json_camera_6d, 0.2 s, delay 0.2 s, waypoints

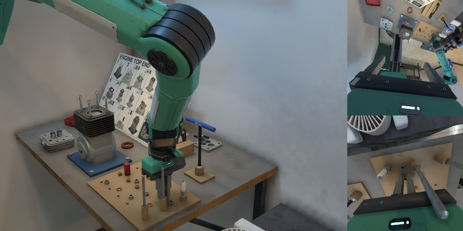R -27 218 1035, 1 93 37, -78 24 -58, 10. L -168 -445 1240, -27 95 -13, 79 14 -60, 110. Base. Camera 610, -1 -93 -38
{"right": {"position": [-0.027, 0.218, 1.035], "rotation": [0.629, 0.287, -0.723, -0.778, 0.241, -0.581], "gripper": 0.010}, "left": {"position": [-0.168, -0.445, 1.240], "rotation": [0.554, 0.265, 0.789, 0.788, 0.137, -0.600], "gripper": 0.110}, "base": [0.000, 0.000, 0.000]}

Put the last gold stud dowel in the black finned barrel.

{"right": {"position": [-0.027, 0.190, 1.023], "rotation": [0.632, 0.283, -0.721, -0.775, 0.245, -0.583], "gripper": 0.008}, "left": {"position": [-0.168, -0.445, 1.240], "rotation": [0.552, 0.267, 0.790, 0.789, 0.140, -0.599], "gripper": 0.110}, "base": [0.001, 0.000, 0.000]}
